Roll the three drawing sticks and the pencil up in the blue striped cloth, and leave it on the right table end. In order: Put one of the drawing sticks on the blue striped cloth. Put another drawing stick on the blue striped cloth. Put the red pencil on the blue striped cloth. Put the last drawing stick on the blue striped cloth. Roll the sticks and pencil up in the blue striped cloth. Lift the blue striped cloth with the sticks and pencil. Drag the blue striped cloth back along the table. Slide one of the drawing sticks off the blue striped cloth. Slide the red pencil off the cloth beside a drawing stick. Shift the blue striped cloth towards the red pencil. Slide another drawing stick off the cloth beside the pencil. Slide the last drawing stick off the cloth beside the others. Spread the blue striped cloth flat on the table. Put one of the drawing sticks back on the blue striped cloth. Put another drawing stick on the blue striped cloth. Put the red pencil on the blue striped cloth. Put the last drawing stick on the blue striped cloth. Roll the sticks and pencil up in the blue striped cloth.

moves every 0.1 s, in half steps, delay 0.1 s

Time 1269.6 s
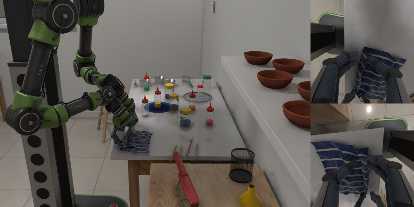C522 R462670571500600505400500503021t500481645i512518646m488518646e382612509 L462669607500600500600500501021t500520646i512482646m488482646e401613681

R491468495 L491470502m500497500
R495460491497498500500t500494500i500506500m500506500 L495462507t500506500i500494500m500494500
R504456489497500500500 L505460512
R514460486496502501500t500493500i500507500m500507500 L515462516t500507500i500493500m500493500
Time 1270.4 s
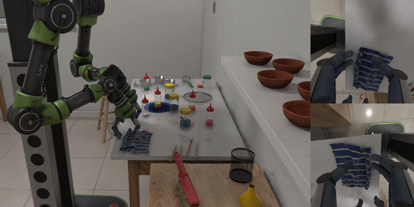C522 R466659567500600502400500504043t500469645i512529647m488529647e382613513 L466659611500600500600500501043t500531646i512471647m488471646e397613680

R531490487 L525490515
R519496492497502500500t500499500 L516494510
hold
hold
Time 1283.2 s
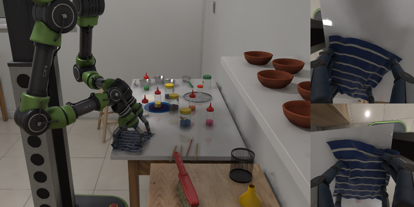C522 R467673572497600500400497503092t500445645i512554647m488554646e387615515 L472673602500600499600500501126t500574645i512427647m488427647e403617671

L500502500t500500501
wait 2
Rt500499501 Li500501500
hold
R500504500t500497501i500502500m500502500
R503504500 L501502502500498500500
R506504501500498503500t500495500i500504500m500504500 L505502503t500499501
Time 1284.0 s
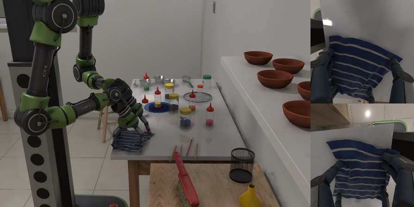C522 R467673573497600500400497503094t500443646i512554647m488554646e387615515 L472673602500600499600500501126t500575645i512427646m488427647e403617671

R507504502500496503500 L507502505500496500500
R508504504t500494499i500504500m500505500 L508504504i500501501
R508502504500496500500i500503500m500503500 L508504504501496502500
R509502505500496500500t500494499i500504500m500504500 L507502505501496502500t500498500
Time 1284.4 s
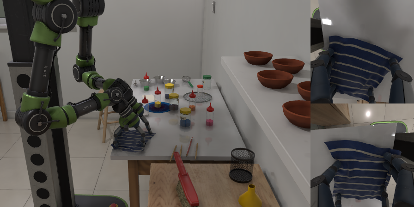C522 R468673573497600500400497501103t500438646i512558647m488559647e388615516 L473673602500600499600500503126t500575646i512426646m488427646e403617671

R509502505 L507502505501496502500
R509502505500496503500t500495500i500504500m500504500 L507502505500496500500
R508502504500496503500 L507502505500496500500
R508504504500496500500t500496500i500505500m500504500 L507504505500496500500
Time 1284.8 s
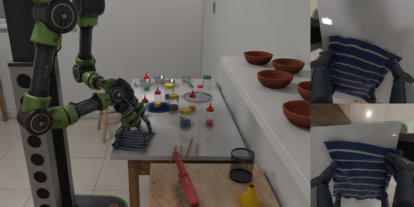C522 R470673574497600500400497499113t500433645i512562647m488562647e389616517 L474673603500600499600500505126t500573646i512426647m488427646e403617670

R508504504500496500500t500497500i500503500m500503500 L507502505500496500500
R508502504500496500500t500496500i500504500m500504500 L507502505500496500500
R508502504501496502500 L507502505500496500500i500502501
R508502504500496503500t500497500i500504500m500504500 L507504505501496502500t500501500
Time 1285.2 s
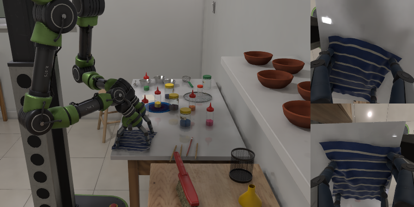C522 R471673574498600500400498496123t500428645i512567647m488567647e389616518 L475673604500600499600500508126t500573646i512426647m488427646e403617669

R508502504500496503500t500499501 L507502505501496502500i500503501
R508502504498496501500t500498501i500504500m500504500 L508502504500496500500
R508504504500496500500i500502500 L508502504500496500500
R507504505500496500500t500500501 L508502504500496500500i500502500
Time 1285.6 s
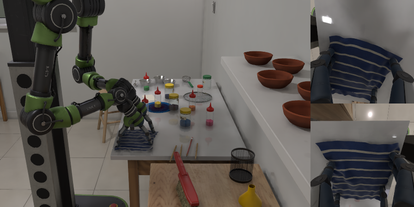C522 R473673575498600500400498494126t500424645i512572647m488572646e390617520 L477673604500600499599500510126t500575645i512427647m488427646e403617668

Rt500502501 Lt500499500
Rt500503501
Rt500504501
Rt500504501
Rt500504501 Li500500501
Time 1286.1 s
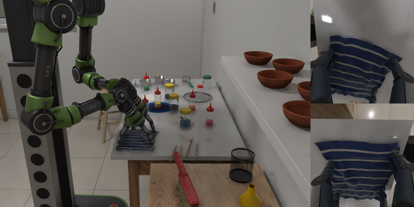C522 R474673575498600500400498493126t500424645i512572647m488572646e390617520 L477673605500600499599500512126t500574645i512428647m488427647e403618668

Rt500504501 Lt500499501
R499500498t500503501i500499500m500498500 Lt500498501i500501500
R499496498t500506502i500496501m500495501 L500498500i500501500
R499488498t500509503i500493502m500493502 L498494501m500501501
R502478499t500509503i500493502m500494502 L498484501t500495501i500502501m500504501
R507468496500500500500t500510503i500492502m500492502 L498476501t500491503i500506502m500508502
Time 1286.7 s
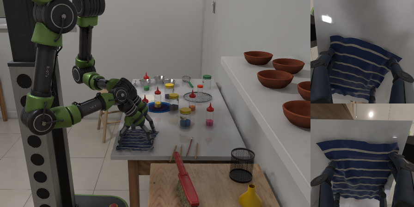C522 R474672575498600500400498493122t500430647i512569647m488568647e390617520 L477673605500600499599500512126t500573646i512428647m488427647e403618668

R515462493499502498500t500516503i500487503m500488503 L498468504t500485504i500511503m500513503
R522462489500504497500i500490502m500490502 L498464507t500486503i500511503m500511503
R533466481499508498500t500493496i500503497m500503497 L496464511500502500500t500503497i500499498m500499498
R543474473499510498500t500496495i500501496m500501496 L495468517t500502496i500502497m500502497
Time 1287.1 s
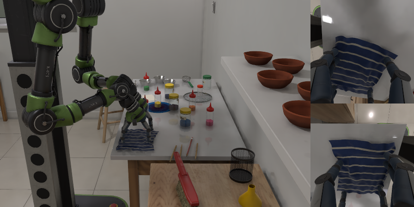C522 R476667574498600500400498494095t500446650i512557650m488557650e391618522 L477668606500600499599500512105t500560650i512437650m488438650e402617668

R549478465500512500500t500498496i500499497m500498497 L494474521t500506498i500496498m500496498
R552480463500514500500t500506498i500492499m500492499 L493478523502502499500t500504498i500497498m500497498
R554480461500514500500t500510499i500489499m500489499 L492480525t500495499i500504499m500503499
R554482461499514498500t500511500i500489500m500489500 L490480526500502500500t500491499i500510499m500510499
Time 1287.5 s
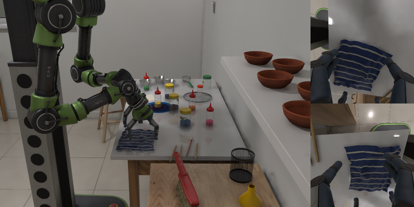C522 R484662569498600500400498501096t500443646i512555647m488555647e393619527 L476663609500600499599500511111t500565646i512435647m488437647e400617669

R557488459499514498500t500512500i500489500m500488500 L490482526500502500500t500489500i500511500m500512500
R558496458499514498500t500512500i500488500m500488500 L490482526t500489500i500512500m500512500
R561504455499514498500t500512500i500488500m500488500 L492482525500502500500t500488500i500512500m500512500
R564510452499514498500t500512500i500488500m500488500 L492482525500502500500t500496500i500503500m500503500
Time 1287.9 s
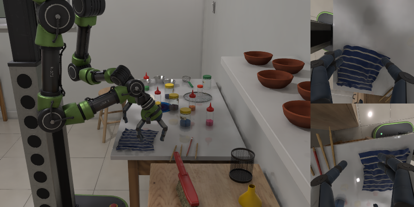C522 R494660562499600500400499509068t500457646i512542647m488542647e399620533 L475660613500600500600500509089t500554646i512447647m488448647e396615671

R566514451499514498500t500512500i500488500m500488500 L489484524i500501500m500501500
R564516452500512500500t500512500i500488500m500488500 L488486523t500494500i500507500m500507500
R557518459500512500500t500512500i500488500m500488500 L489490522t500489500i500512500m500512500
R549520465499510498500t500507498i500494499m500494499 L490492519t500489500i500512500m500512500
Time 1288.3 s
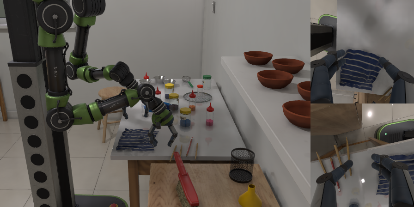C522 R506662554499600500402499517040t500471646i512528647m488528647e407621536 L473657618500600500600500508077t500548646i512453647m488454647e392613673

R534524475499508498500t500502500i500499500m500499500 L493494516t500489500i500511500m500510500
R522526482t500505500i500495500m500495500 L493494514t500493499i500506500
R511522488499504498500t500503500i500496500m500496500 L495494509t500499500i500501500m500501500
R506516492t500505500i500495500m500495500 L495496507t500497500i500502500m500502500
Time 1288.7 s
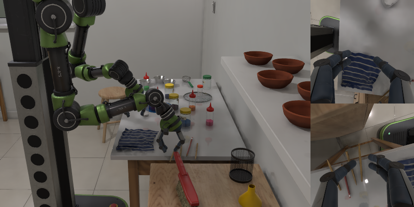C522 R513667549499600500403499522027t500478645i512522647m488522647e413621538 L472656621500600500600500508050t500534646i512467647m488467647e389612674

Rt500503499i500498499m500498499 Lt500489498i500508499m500508499
Rt500500501i500499500m500499500 Lt500499500i500501500m500501500
Rt500502500i500498500m500498500 Lt500501500i500501500m500501500
Rt500500501i500500501m500500501 L497500500t500504501
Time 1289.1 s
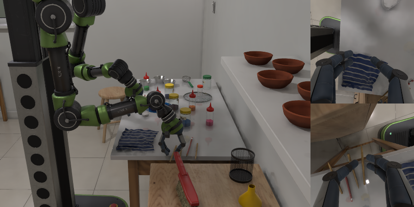C522 R514669548499600500403499523018t500482645i512517646m488517646e413621538 L472655622500600500600500508039t500528645i512471646m488472646e388612674

R497500500t500503499i500498500m500498500 Lt500501500
Rt500500501i500499500m500499500
Rt500499500
Rt500499500
R497500500
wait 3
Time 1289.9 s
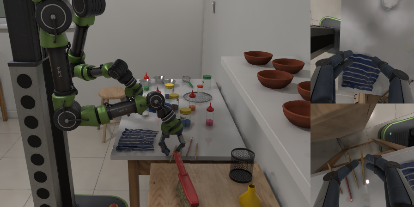C522 R514669548499600500403499523016t500483645i512516647m488516647e413621538 L472656622500600500600500508044t500531645i512470646m488470646e388612674

R499500498t500501500i500499500m500499500
R498502494t500504499i500497499m500497499
R498506491t500501500i500499500m500499500
R498510491
R496510493
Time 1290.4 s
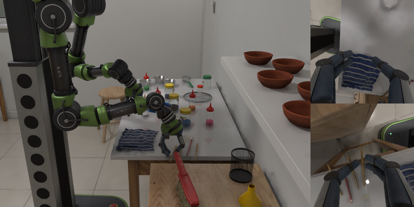C522 R514670547499600500403499523013t500485645i512514646m488514646e413621538 L472656622500600500600500508044t500531645i512470646m488470646e388612674

R496510493
R498510494
R497512497
R499512498
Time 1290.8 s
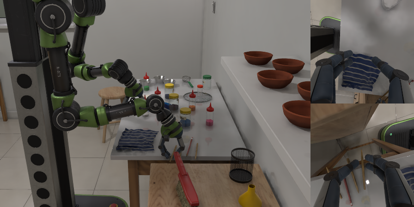C522 R514672545499600500403499523014t500484645i512515647m488515646e412621538 L472656622500600500600500508044t500531645i512470646m488470646e388612674

R499512498
R500510500
hold
R498502501
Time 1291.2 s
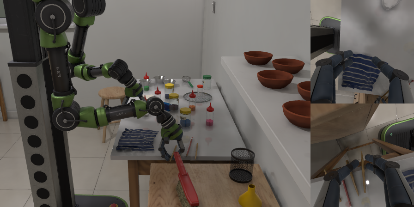C522 R514674545499600500403499523014t500484645i512515647m488515646e412621538 L472656622500600500600500508044t500531645i512470646m488470646e388612674

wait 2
Rt500504500i500495500m500495500
hold
Rt500504500i500495500m500495500
Rt500504500i500495500m500495500
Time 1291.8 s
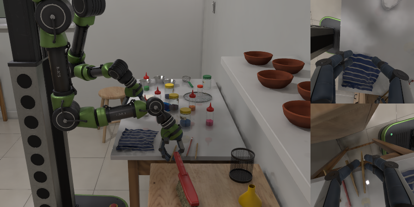C522 R514674546499600500403499523008t500487645i512512647m488512647e412621538 L472656622500600500600500508044t500531645i512470646m488470646e388612674

Rt500504500i500495500m500495500
Rt500499500i500495500m500497500
Rt500502499i500498499m500498499
Rt500506497i500497498m500496498
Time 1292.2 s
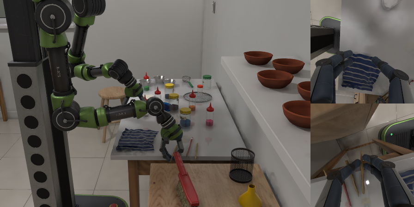C522 R514674546499600500403499523003t500488646i512508647m488509647e412621538 L472656622500600500600500508044t500531645i512470646m488470646e388612674

hold
Rt500507497i500496498m500496498
Rt500506498
hold
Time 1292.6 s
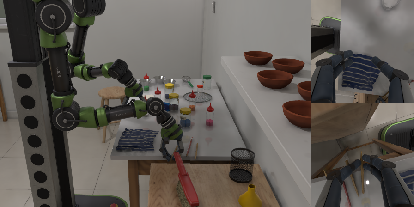C522 R514674546499600500403499523002t500489645i512508647m488508647e412621538 L472656622500600500600500508044t500531645i512470646m488470646e388612674

R499496498m500495498
R500492500
R500486500
R498476501
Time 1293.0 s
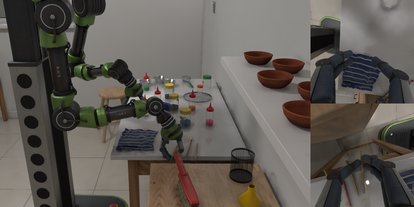C522 R514674545499600500403499523002t500489645i512508647m488508647e412621538 L472656622500600500600500508044t500531645i512470646m488470646e388612674

R495468504
R492464506
R483464514500498500500
R469470525500496500500
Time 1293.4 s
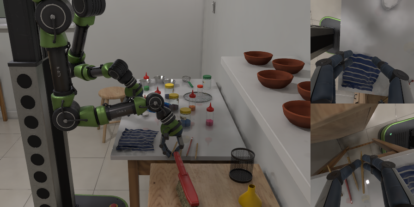C522 R514669546499600500403499523002t500489645i512508647m488508647e412621538 L472656622500600500600500508044t500531645i512470646m488470646e388612674

R455478537500494500500
R444486546500494500500
R437492549500494500500
R435494550500492500500
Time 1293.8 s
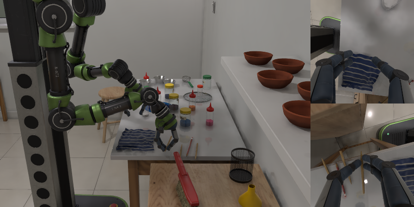C522 R507665552500600499402500521002t500489645i512508647m488508647e407621537 L472656622500600500600500508044t500531645i512470646m488470646e388612674

R437496552501492502500
R438496551501492502500
R438498551501494502500
R436500548500494500500
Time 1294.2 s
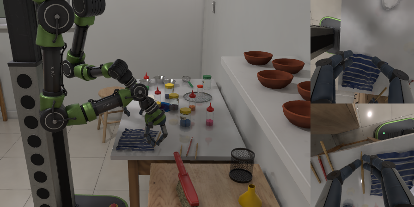C522 R496664561499600499401500516002t500489645i512508647m488508647e399620533 L472656622500600500600500508044t500531645i512470646m488470646e388612674

R433502544500494500500
R430504541500494500500
R432504540500494500500
R434506539498494501500
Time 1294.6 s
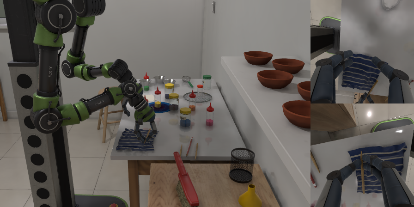C522 R485664569500600499401500512002t500489645i512508647m488508647e394619527 L472656622500600500600500508044t500531645i512470646m488470646e388612674

R439506537498494501500
R446510532
R453514525498496501500
R461518519
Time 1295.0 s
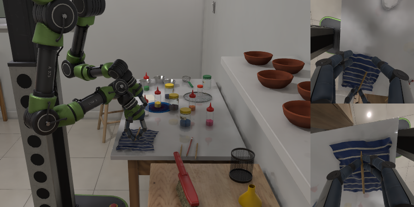C522 R474665575500600498400500509002t500489645i512508647m488508647e393618520 L472656622500600500600500508044t500531645i512470646m488470646e388612674

R469518515
R478516511
R485510507498500501500
R493506504
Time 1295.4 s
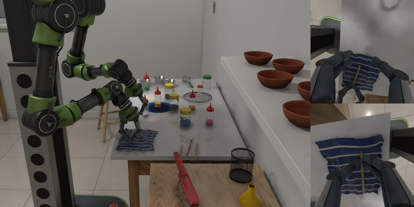C522 R468668578500600497400500508002t500489645i512508647m488508647e394617517 L472656622500600500600500508044t500531645i512470646m488470646e388612674

hold
hold
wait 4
R502498499
hold
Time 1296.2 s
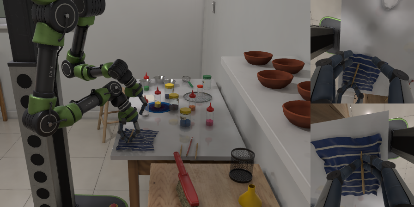C522 R467669579499600496400500508002t500489645i512508647m488508647e394617516 L472656622500600500600500508044t500531645i512470646m488470646e388612674

hold
R500500500
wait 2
R498502501
R495506504502498499500
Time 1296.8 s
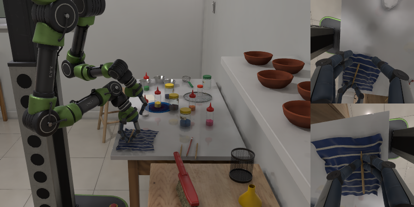C522 R467669579499600496400500508002t500489645i512508647m488508647e394617517 L472656622500600500600500508044t500531645i512470646m488470646e388612674

R493512504
R491516505500496497500
R491516505
R492514506
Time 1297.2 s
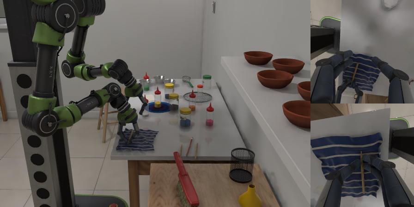C522 R466671579500600496400501506002t500489645i512508647m488508647e394617516 L472656622500600500600500508044t500531645i512470646m488470646e388612674

R495508504500498500500
R497504503
hold
hold
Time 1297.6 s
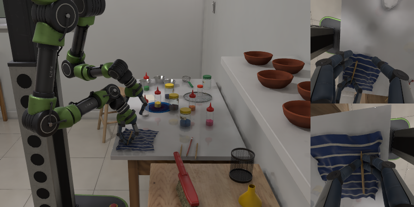C522 R466673580501600496400501505002t500489645i512508647m488508647e395617515 L472656622500600500600500508044t500531645i512470646m488470646e388612674

Rt500505498m500496498
Rt500502499i500499499m500499499
Rt500497500i500504500m500504500
Rt500495500i500506500m500506500
Ri500506500m500506500
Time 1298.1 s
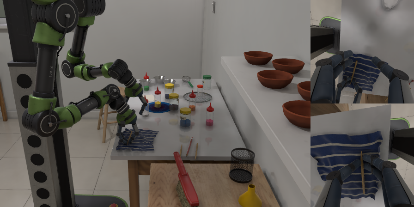C522 R465673580501600496400501505005t500488645i512510647m488510647e395617515 L472656622500600500600500508044t500531645i512470646m488470646e388612674

Ri500504500m500504500
Rm500501500
hold
hold
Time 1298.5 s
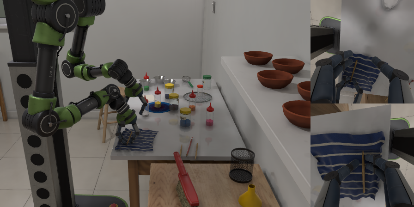C522 R465673580501600496400501505013t500484645i512515647m488515647e395617515 L472656622500600500600500508044t500531645i512470646m488470646e388612674

hold
R500494500t500498500i500501500m500502500
R500488500
R500478500i500501500
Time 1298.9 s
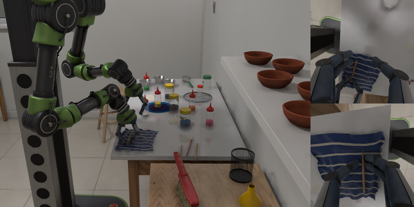C522 R466672580501600496400501505015t500484645i512515647m488515646e395617515 L472656622500600500600500508044t500531645i512470646m488470646e388612674

R502472499503500500500
R506466495
R515466490
R530470480501502502500
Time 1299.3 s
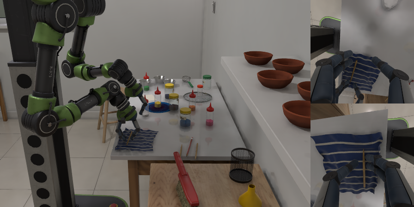C522 R466668580500600498400501505017t500483645i512516647m488516647e394617515 L472656622500600500600500508044t500531645i512470646m488470646e388612674

R546478470
R559484462503504500500
R568488460
R571488457502504499500
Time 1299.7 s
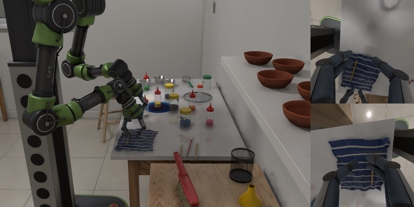C522 R474664575499600499400500507017t500482645i512516647m488516647e392617520 L472656622500600500600500508044t500531645i512470646m488470646e388612674

R571488457
R571488455499504498500
R573492453
R574496455502504499500
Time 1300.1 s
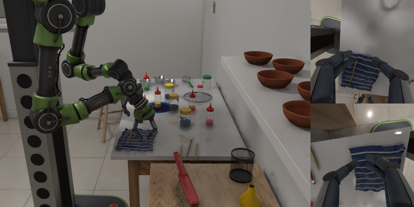C522 R487662567500600499400500509017t500482645i512516647m488516647e394619527 L472656622500600500600500508044t500531645i512470646m488470646e388612674

R574500458502504499500
R574502458
R574502458499504498500
R574504458499504498500
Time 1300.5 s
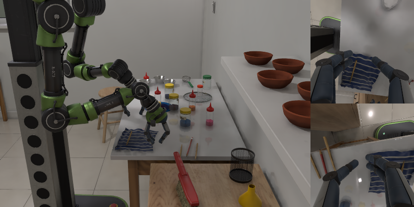C522 R500662560500600500401500511017t500482645i512516647m488516647e401621534 L472656622500600500600500508044t500531645i512470646m488470646e388612674

R572506459499504498500
R570506459499504498500
R565506460499504498500
R553510464
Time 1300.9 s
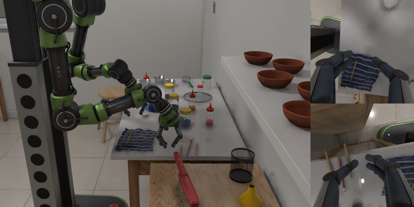C522 R513663552500600500401500513017t500482645i512516647m488516647e411621538 L472656622500600500600500508044t500531645i512470646m488470646e388612674

R543514470500502500500
R531518475
R523518481
R514518486
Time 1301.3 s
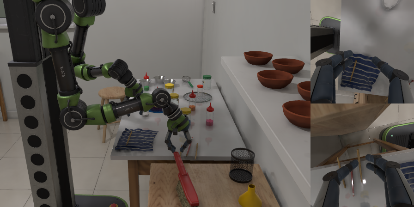C522 R521666547499600500401499514017t500482645i512516647m488516647e419621539 L472656622500600500600500508044t500531645i512470646m488470646e388612674

R509514492
R505508496
hold
hold
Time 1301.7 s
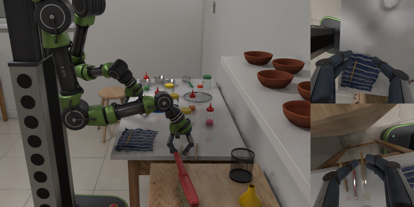C522 R523668546499600500401499514017t500482645i512516647m488516647e420621539 L472656622500600500600500508044t500531645i512470646m488470646e388612674

hold
R498500501t500501500i500498500m500499500
R498504501t500504499i500496499m500496499
R498510501t500501500i500499500m500499500
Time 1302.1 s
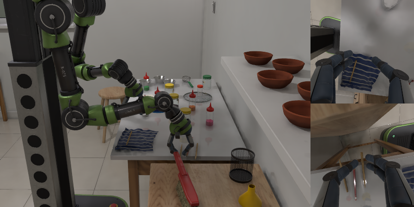C522 R523669546500600500401500514016t500483645i512515647m488516646e420621539 L472656622500600500600500508044t500531645i512470646m488470646e388612674

R498512501t500504499i500497499m500497499
R498512501t500499501i500501501m500501501
R500512500
R500514500
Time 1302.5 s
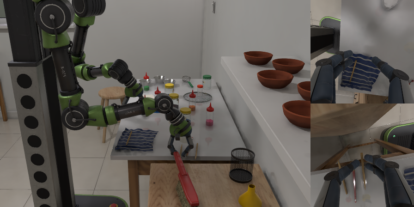C522 R523671546500600500401500514012t500485645i512514647m488514646e420621539 L472656622500600500600500508044t500531645i512470646m488470646e388612674

R500514500i500501500
R499512498
R497510500
R497508500
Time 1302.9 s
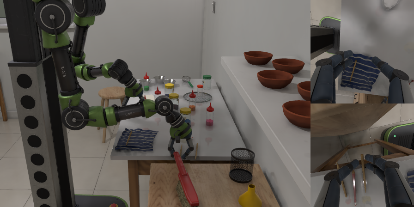C522 R523673546500600500401500514014t500484646i512515647m488515647e420621539 L472656622500600500600500508044t500531645i512470646m488470646e388612674

hold
hold
hold
Rt500505500i500494500m500494500
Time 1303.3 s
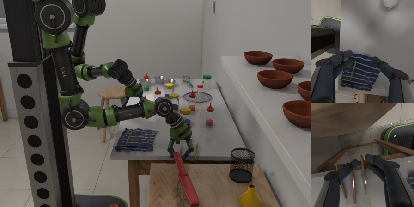C522 R523674546500600500401500514014t500484646i512515647m488515647e420621539 L472656622500600500600500508044t500531645i512470646m488470646e388612674

hold
Rt500506500i500494500m500494500
Rt500506500i500494500m500493500
Rt500501499i500498499m500498499
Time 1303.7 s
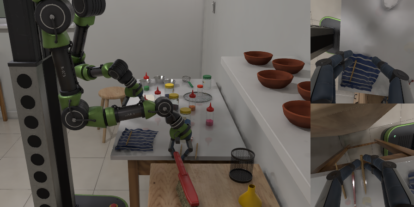C522 R523674546500600500401500514005t500488646i512510647m488510647e420621539 L472656622500600500600500508044t500531645i512470646m488470646e388612674

Rt500504498i500496498m500496498
Rt500506497i500495497m500495497
Ri500496498
Rt500507497i500496498
